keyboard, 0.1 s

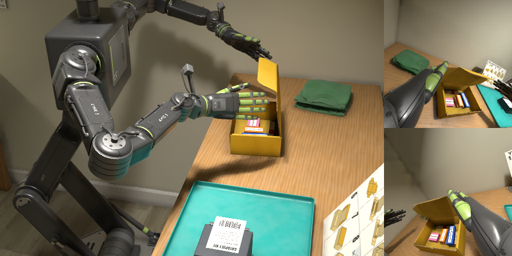R 110 676 1325, 28 42 86, 96 -14 -25, 30, tips 55 104 74, 27 143 97, 4 153 102, -18 145 97, -40 123 85. L 166 677 1661, -9 41 -91, -100 -6 7, 28, tips 56 -104 75, 26 -140 101, 4 -153 102, -17 -141 102, -40 -123 85. Base. Camera 1732, -1 50 86, 100 2 0

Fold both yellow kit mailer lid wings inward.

R> d3 r1 s3 i2 j2 x1 L> d3 r1 s3 k2 j1
